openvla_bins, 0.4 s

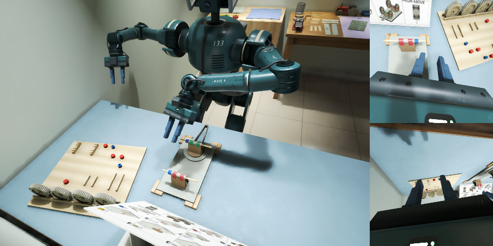R -341 -213 1059, 3 99 12, 100 -2 -10, 39. L -53 53 764, -37 92 11, -79 -37 49, 28. Base. Camera 712, -9 -72 -69

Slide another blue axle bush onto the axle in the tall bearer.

128 128 128 128 128 128 91 128 128 128 128 128 128 66 128 128 91
